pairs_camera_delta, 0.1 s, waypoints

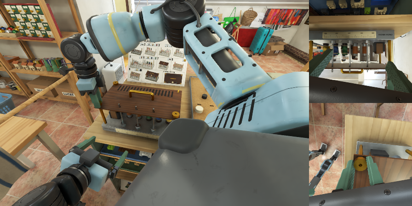R -226 -3 517, 1 78 63, -12 -63 77, 25. L -151 145 419, 21 -21 96, -92 -37 12, 110. Base. Head -55 40. Camera 1335, 0 -77 -64

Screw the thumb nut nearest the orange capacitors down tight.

R: position x=+0 y=-1 z=+1 rotation rx=+0.0 ry=-0.1 rz=-0.1 grip=+14 | L: position x=-1 y=-1 z=-1 | base forward=+0 left=-1 turn_left=+0.0 | head pan=+0.8 tilt=-0.1
